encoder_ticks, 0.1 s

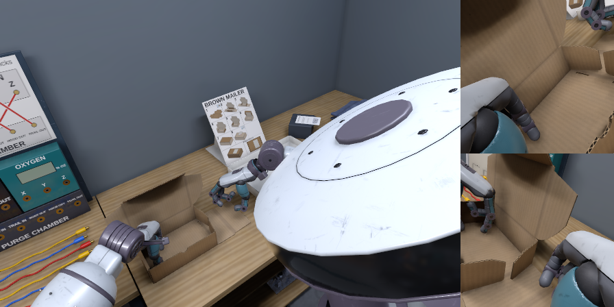R joints 61 52 -40 111 75 -57 9, 669 -160 50, -11 31 -94, 81 58 10, 24, tips 24 27 133, 25 88 135, 8 54 93. L joints 74 50 -60 117 47 -64 38, 669 111 23, -3 -8 -100, -90 43 -1, 21, tips 21 -29 153, 22 -86 155, 9 -54 93. Torso joints 454. Base. Camera 16 202 808, 70 -42 -57, -56 -82 -9
2736,2643,1598,3309,2901,1394,2145,24,24,27,133,25,88,135,8,54,93,2884,2613,1366,3381,2583,1318,2479,21,21,-29,153,22,-86,155,9,-54,93,454,0,0,2048

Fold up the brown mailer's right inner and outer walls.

2749,2637,1594,3274,2971,1384,1994,22,24,28,133,25,88,135,8,54,94,2869,2609,1358,3369,2566,1332,2480,25,25,-27,154,20,-91,156,9,-54,93,452,0,0,2048
